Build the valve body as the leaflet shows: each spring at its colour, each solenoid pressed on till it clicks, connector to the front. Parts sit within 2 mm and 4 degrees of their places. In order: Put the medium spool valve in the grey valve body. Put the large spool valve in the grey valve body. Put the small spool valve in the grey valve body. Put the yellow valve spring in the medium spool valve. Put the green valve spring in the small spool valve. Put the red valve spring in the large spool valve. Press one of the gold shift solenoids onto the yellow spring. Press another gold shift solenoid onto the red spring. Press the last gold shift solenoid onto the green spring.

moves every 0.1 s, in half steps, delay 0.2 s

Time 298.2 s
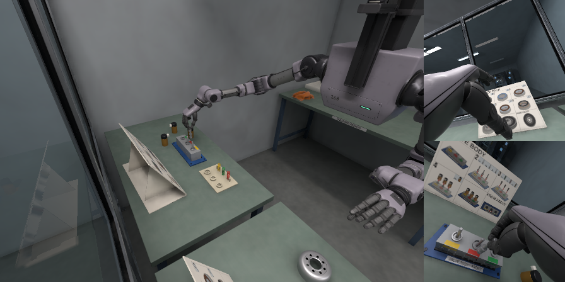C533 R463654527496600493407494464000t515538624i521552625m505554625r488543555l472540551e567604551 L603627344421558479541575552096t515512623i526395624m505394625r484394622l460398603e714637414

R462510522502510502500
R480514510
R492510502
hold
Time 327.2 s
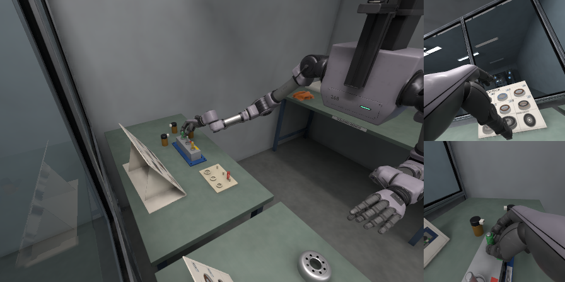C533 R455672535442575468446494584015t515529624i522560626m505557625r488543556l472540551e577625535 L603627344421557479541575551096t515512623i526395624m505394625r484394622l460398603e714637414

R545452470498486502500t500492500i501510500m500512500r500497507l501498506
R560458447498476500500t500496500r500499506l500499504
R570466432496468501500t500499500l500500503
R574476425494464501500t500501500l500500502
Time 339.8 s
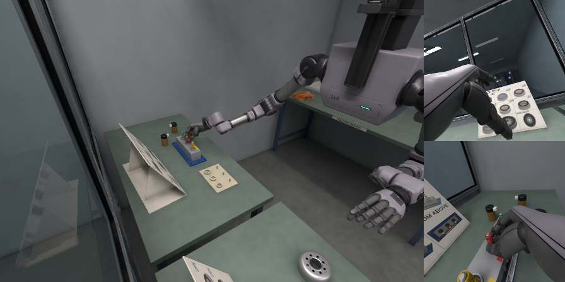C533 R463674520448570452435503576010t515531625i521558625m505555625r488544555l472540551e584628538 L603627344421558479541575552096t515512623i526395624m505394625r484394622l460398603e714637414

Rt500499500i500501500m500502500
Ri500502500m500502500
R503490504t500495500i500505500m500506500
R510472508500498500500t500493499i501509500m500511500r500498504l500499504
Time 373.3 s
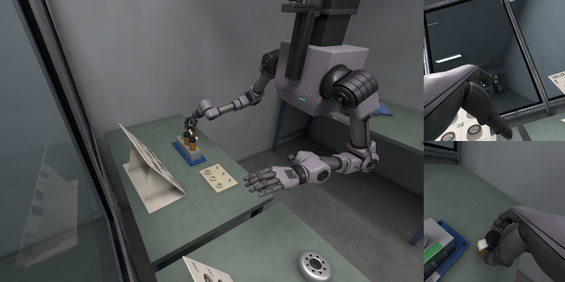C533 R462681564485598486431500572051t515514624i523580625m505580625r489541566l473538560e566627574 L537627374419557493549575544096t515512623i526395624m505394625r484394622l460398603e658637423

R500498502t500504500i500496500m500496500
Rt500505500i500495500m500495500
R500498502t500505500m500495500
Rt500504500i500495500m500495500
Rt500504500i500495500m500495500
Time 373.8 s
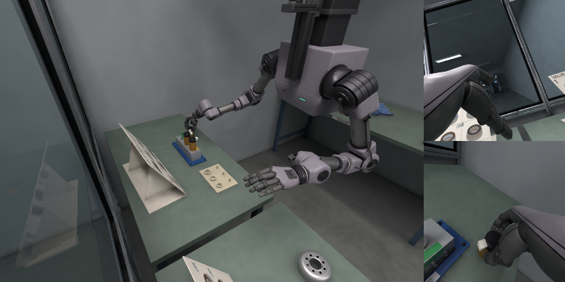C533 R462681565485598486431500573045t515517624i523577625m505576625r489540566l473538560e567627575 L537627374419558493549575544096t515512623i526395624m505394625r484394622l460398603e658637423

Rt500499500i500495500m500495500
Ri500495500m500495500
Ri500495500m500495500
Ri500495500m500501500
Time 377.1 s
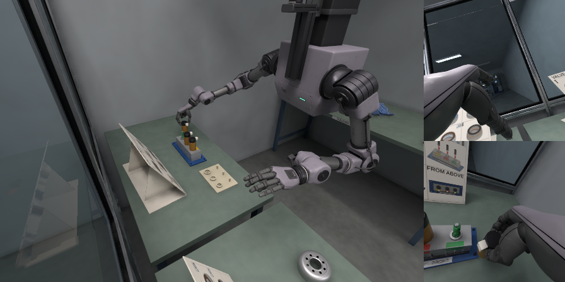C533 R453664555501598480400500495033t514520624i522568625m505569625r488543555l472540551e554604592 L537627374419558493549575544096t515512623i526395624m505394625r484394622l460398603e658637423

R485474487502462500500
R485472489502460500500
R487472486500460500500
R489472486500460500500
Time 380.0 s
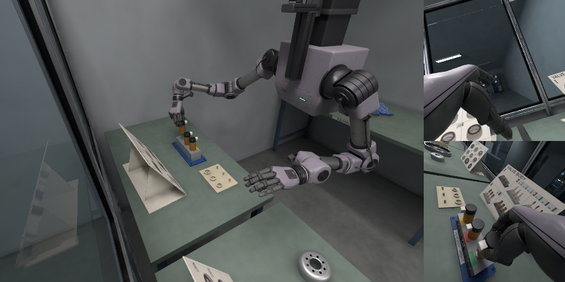C533 R453656534517598494472499404033t515520624i522568625m505568625r488543555l472540551e529614567 L537627374419558493549575544096t515512623i526395624m505394625r484394622l460398603e658637423

R500522500
R500512500
hold
hold
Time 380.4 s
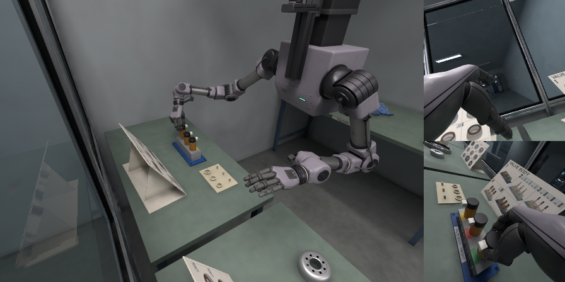C533 R454661534517598494472499404033t515520624i522568625m505568625r488543555l472540551e530616566 L537627374419558493549575544096t515512623i526395624m505394625r484394622l460398603e658637423

hold
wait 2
R498500500498502498500
R496502501498504498500
R496504499
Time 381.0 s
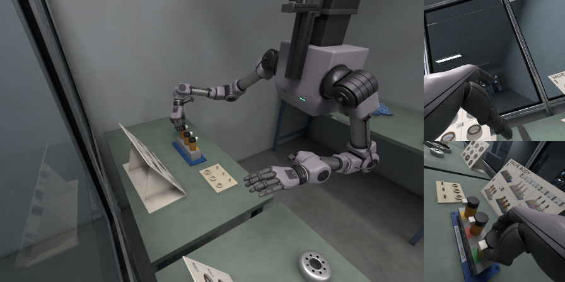C533 R454662534518598493471499404033t515520624i522568625m505568625r488543555l472540551e530616566 L537627374419558493549575544096t515512623i526395624m505394625r484394622l460398603e658637423

R498508498500502500500
R500508500
R500508502
R500508502
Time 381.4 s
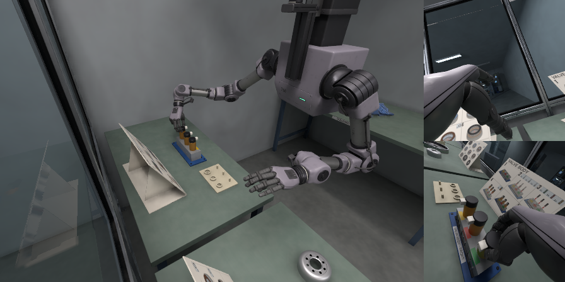C533 R453664533518598493469498405033t515520624i522568625m505568625r488543555l472540551e530617565 L537627374419558493549575544096t515512623i526395624m505394625r484394622l460398603e658637423

R500508500
R500508502
R502510502
R502510502
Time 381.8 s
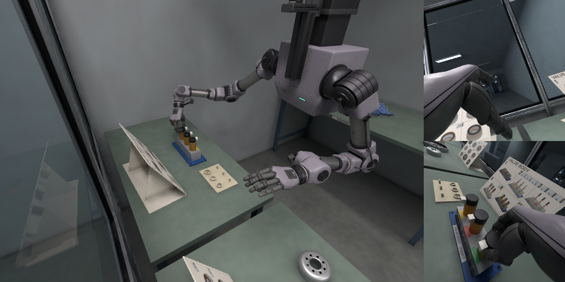C533 R453665533518598493470498405033t515520624i522569626m505568625r488543555l472540551e530617564 L537627374418557493549575544096t515512623i526395624m505394625r484394622l460398603e658637423

hold
R500498500
R500498502
R500500502
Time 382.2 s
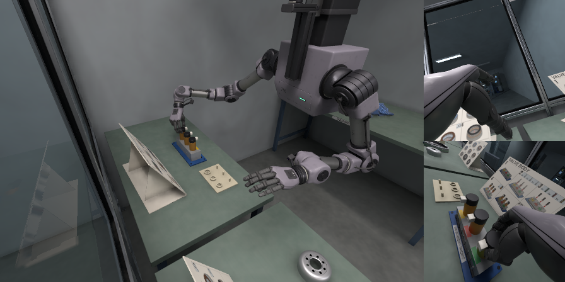C533 R453665533518598493470498405033t515520624i522569626m505568625r488543555l472540551e530617564 L537627374419558493549575544096t515512623i526395624m505394625r484394622l460398603e658637423

hold
hold
hold
R500498502
hold
hold
R500498502
hold
hold
hold
R500496502
hold
hold
R500496502
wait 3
R500498502
R500500502
hold
hold
R500502502t502514497i499492498m500493497
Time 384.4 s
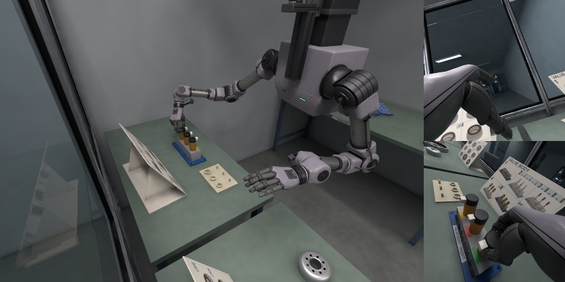C533 R453665533518598493469498405034t515520624i522570626m505569625r488543555l472540551e530617565 L537627374418557493549575544096t515512623i526395624m505394625r484394622l460398603e658637423

R500504502t500501500i500499500m500499500
Rt500499500i500501500m500501500
hold
Rt500499500i500501500m500501500
hold
Rt500495500i500504500m500505500
R500498500t500493500i501509499m500510499r500498505l500499504
R498482500t500491500i501512499m500513499r500497506l501497505
R492462502t500491500i501512500m500511500r500499506l501498506
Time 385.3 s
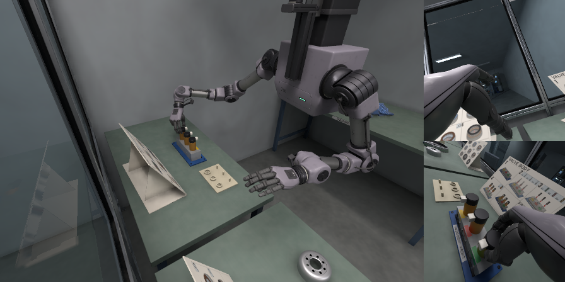C533 R453665534518598493469498405042t515517624i523573626m505574626r488543555l472540551e530617564 L537627374419558493549575544096t515512623i526395624m505394625r484394622l460398603e658637423

R479442508t500490500i501510500m500510500r500499505l500499505
R464432514t500494500m500506500r500499505
R450426516m500503500l500500502
R442426516
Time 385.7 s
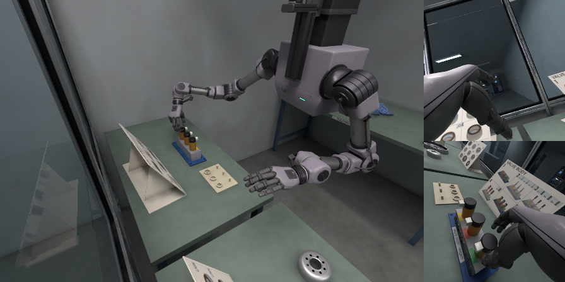C533 R450657535518598493469498405067t515505624i524588626m505588625r489541563l473538558e526613565 L537627374419558493549575544096t515512623i526395624m505394625r484394622l460398603e658637423

R448436513
R457446509
R473466506
R484478503500500500500
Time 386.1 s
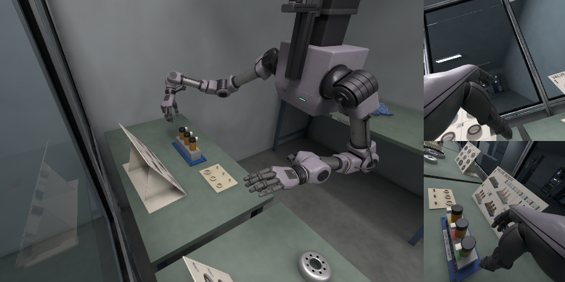C533 R438641538518598492469498405071t515504624i524589625m505589625r489540566l473538559e514605558 L536627374418557493549575544096t515512623i526395624m505394625r484394622l460398603e658637424

R492490502
hold
hold
hold
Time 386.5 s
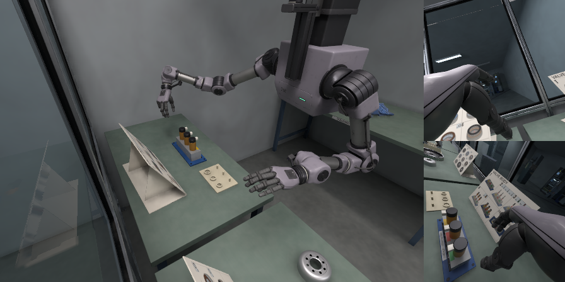C533 R436638539518598492469498405071t515504624i524589625m505589625r489540566l473538559e511602556 L537627374418557493549575544096t515512623i526395624m505394625r484394622l460398603e658637423

hold
hold
hold
hold
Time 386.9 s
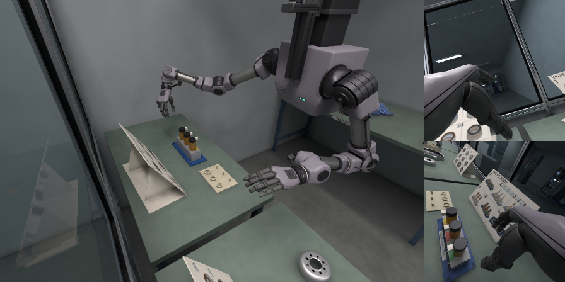C533 R436638539518598492469498405071t515504624i524589625m505589625r489540566l473538559e511602556 L537627374419558493549575544096t515512623i526395624m505394625r484394622l460398603e658637423

hold
hold
hold
hold
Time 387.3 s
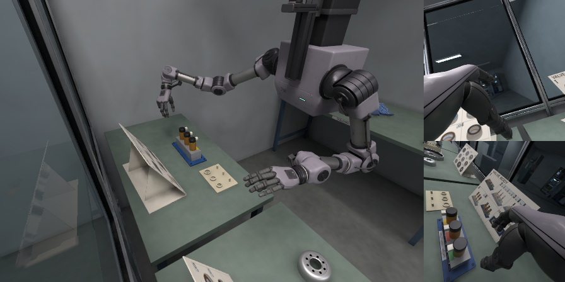C533 R436638539518598492469498405071t515504624i524589625m505589625r489540566l473538559e511602556 L537627374419558493549575544096t515512623i526395624m505394625r484394622l460398603e658637423

done
